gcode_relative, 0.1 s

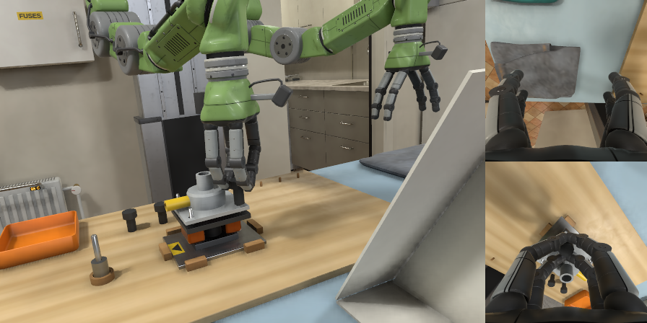R 610 -99 118, 0 0 -100, 71 -70 0, 0, tips 18 -4 145, 18 5 146, -18 4 146, -18 -5 146. L 479 386 153, 0 0 -100, 0 -100 0, 126, tips 18 74 147, 18 -74 147, -18 -74 147, -18 74 147. Base. Camera 1091 -290 280, -89 38 -25, 41 91 -9

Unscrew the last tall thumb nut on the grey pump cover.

T1 G91 G1 X0.3 Y0.1 Z0.7 A0.0 B0.0 C-2.7 S0.3
T1 M100 (thumb) -0.1 -10.1 6.0
T1 M100 (index) 0.0 14.0 10.1
T1 M100 (middle) 0.0 14.1 10.1
T1 M100 (ring) 0.0 -14.1 10.1
